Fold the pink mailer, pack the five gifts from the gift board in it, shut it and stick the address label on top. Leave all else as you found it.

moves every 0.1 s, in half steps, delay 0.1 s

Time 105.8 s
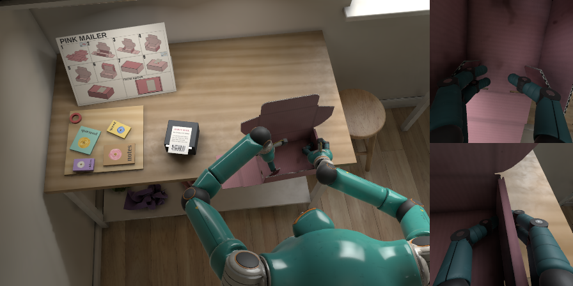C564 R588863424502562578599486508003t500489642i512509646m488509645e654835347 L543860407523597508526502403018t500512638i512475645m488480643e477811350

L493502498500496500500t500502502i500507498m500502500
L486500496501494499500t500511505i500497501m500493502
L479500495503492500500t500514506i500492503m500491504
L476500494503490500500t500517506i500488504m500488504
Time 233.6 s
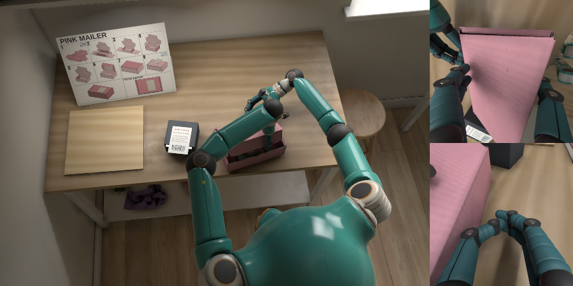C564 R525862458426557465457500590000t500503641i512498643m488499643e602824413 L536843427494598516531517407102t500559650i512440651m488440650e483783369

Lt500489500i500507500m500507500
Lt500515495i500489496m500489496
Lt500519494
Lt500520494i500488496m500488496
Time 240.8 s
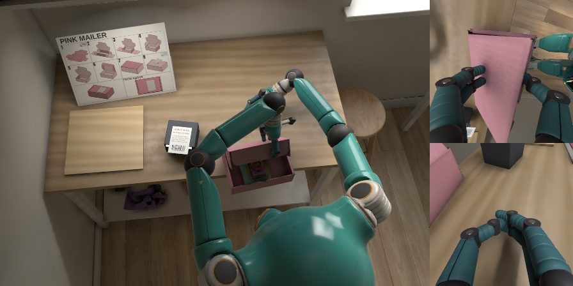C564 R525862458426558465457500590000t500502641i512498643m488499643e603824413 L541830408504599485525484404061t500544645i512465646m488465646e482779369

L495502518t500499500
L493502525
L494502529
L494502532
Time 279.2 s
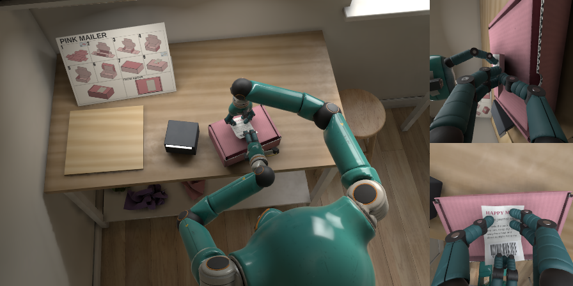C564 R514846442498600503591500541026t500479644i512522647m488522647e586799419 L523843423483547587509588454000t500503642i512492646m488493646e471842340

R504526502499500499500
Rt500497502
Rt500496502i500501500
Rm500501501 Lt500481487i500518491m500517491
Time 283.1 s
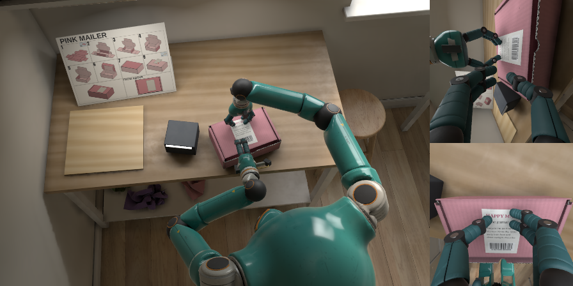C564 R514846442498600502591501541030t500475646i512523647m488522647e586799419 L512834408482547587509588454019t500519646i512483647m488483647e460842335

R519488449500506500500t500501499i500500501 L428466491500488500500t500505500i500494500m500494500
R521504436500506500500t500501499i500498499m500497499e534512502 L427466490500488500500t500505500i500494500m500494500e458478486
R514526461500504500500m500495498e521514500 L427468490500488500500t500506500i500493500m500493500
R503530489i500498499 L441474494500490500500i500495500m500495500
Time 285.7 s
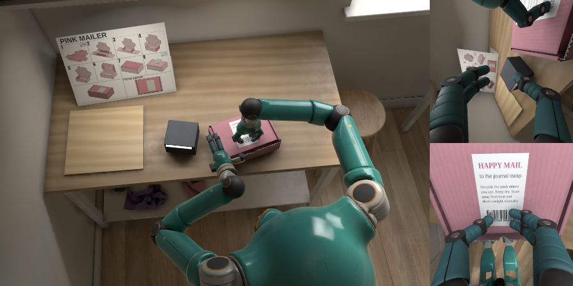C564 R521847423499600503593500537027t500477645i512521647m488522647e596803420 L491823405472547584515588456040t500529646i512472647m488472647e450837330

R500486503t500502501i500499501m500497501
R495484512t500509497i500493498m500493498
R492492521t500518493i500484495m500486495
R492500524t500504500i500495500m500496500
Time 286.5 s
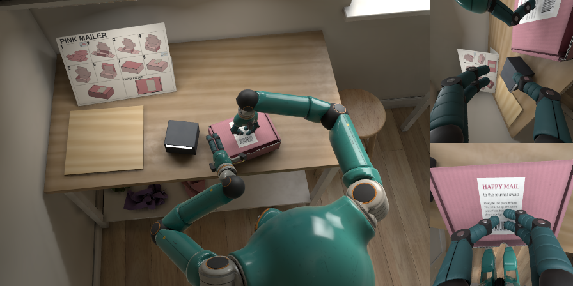C564 R518845431499600503593500537002t500490643i512510645m488509644e592801420 L490823405472547584515588456040t500529646i512472647m488472647e450837331

R498530504t500496503i500502502m500502502
R501524501t500504499i500497499m500498500
Rt500508497i500494498m500494498
hold
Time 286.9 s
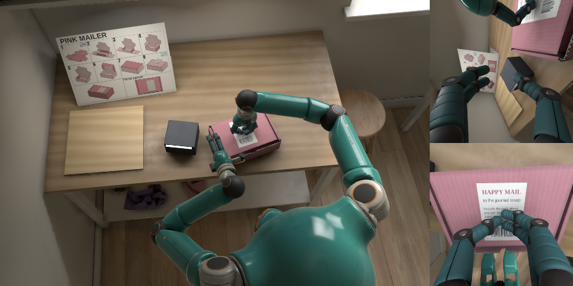C564 R518848432499600503593500537000t500496641i512506643m488506643e592802419 L491823405472547584515588456040t500529646i512472647m488472647e450837330

Rm500495499
Rt500502499i500498500m500498500 L499500501
Rt500500501i500499501m500499501
Rt500499501i500500501m500500501
Rt500498502i500501502m500501502
R500504500 L494500500t500504500i500497500m500497500
R506470500t500496502i500503502m500503502e505478506 L478492493t500507500i500493500m500493500
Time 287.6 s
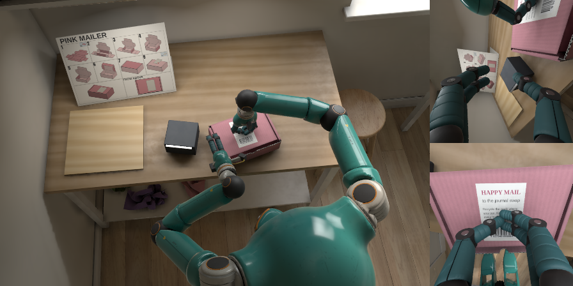C564 R518848432498600503593500537000t500496642i512505644m488505644e592802420 L490823405472547584515588456040t500529646i512472647m488472647e450837330

R520430501t500492502i500507502m500507502e515456511 L460486485t500503500i500497500m500497500
R547416504t500483503i500515502m500516502e543438512 L453482480t500509500i500491500m500491500
R572434506t500492502i500507501m500507501e570438510 L453482480t500503500i500497500m500497500
R585444508t500489501i500511501m500511501e582438505 L452482482t500511500i500489500m500489500
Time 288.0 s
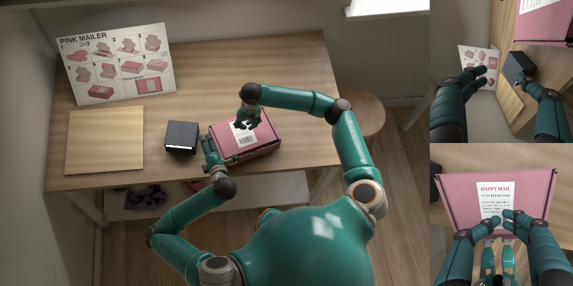C564 R525834432499600503593500537013t500484645i512514646m488515646e601791422 L482820402472547584515588456054t500536646i512465647m488465647e443835324

R586450507t500496500i500504500m500504500e584444498 L456484483t500512500i500488500m500488500
R583450506t500489500i500512500m500511500e578454492 L472490490
R582450505t500497500i500503500m500503500e576458486 Lt500506499
R585448508t500491500i500510500m500510500e572458482 L500500500
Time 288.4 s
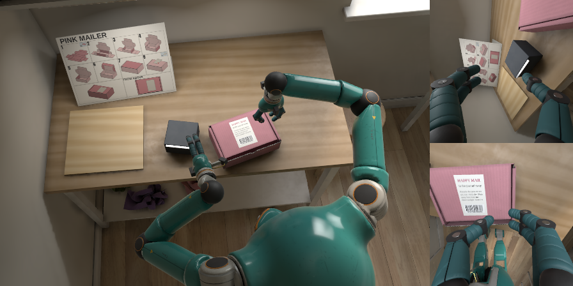C564 R544823434498600503593500537031t500475646i512523647m488523647e620780420 L474817399472547584515588456077t500548646i512454647m488454647e438833319

R577452509t500485500i500515500m500515500
R548470506t500477500i500523500m500523500
hold
hold
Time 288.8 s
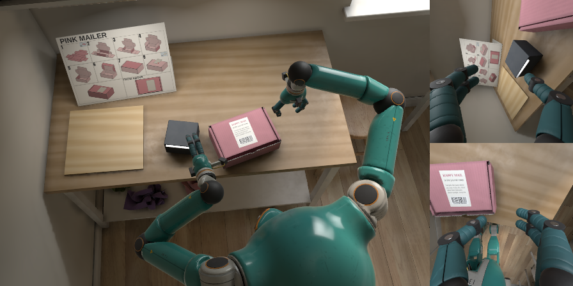C564 R557814435498600503593501537066t500457646i512541647m488541647e629775417 L474817399472547584515588456080t500549645i512452647m488452647e438833319

hold
R500500500
hold
hold
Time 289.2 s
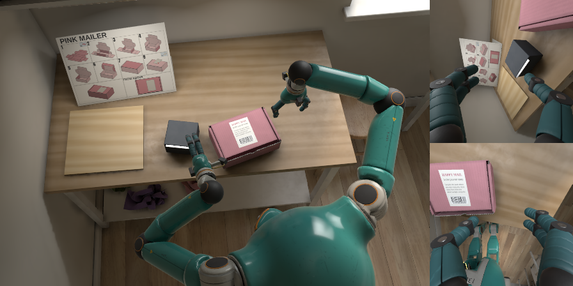C564 R557814435499600503593500537079t500451646i512547647m488547647e628775417 L474817399472547584515588456080t500549645i512452647m488452647e439833319

hold
hold
hold
hold
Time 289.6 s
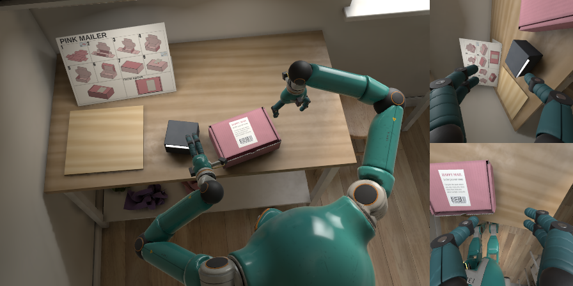C564 R557814435499600503593500537079t500451646i512548647m488548647e628775417 L474817399472547584515588456080t500549645i512452647m488452647e439833319

hold
hold
hold
hold
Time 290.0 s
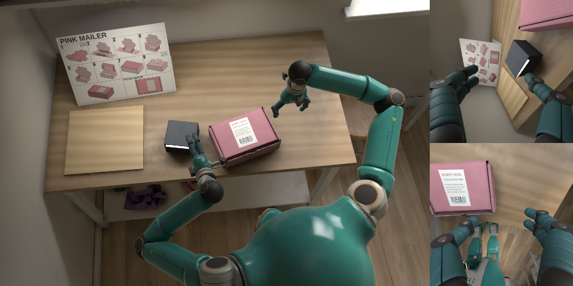C564 R557814435499600503593500537079t500451646i512548647m488548647e628775417 L474817399472547584515588456080t500549645i512452647m488452647e439833319

done
